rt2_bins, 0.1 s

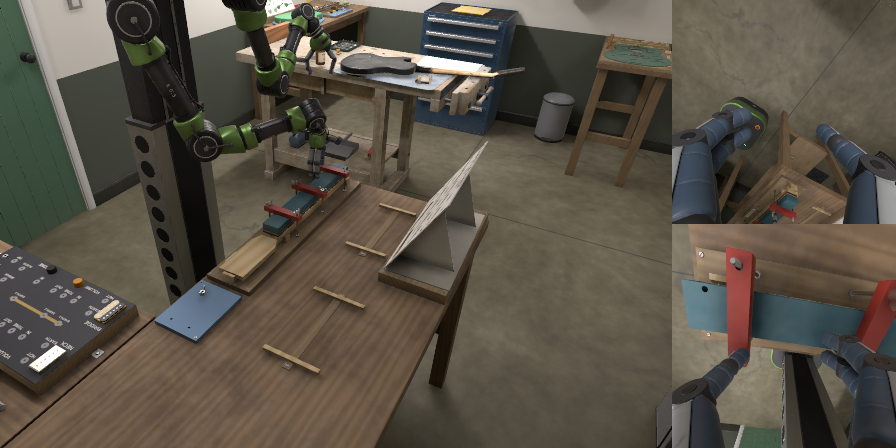R 361 206 983, 0 -1 -100, 26 -97 1, 79, tips 0 -48 146, 12 49 147, -12 48 147. L 79 700 1147, 0 0 -100, 87 50 0, 71, tips 0 45 145, 12 -43 146, -12 -44 146. Base. Camera 1129 -1088 1787, -39 72 -57, 88 48 2

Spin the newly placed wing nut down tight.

0 126 127 128 128 128 128 103 128 128 128 128 128 128 128 128 128 128 128 128 128 128 128 111 128 128 128 128 128 128 128 128 128 128 128 128
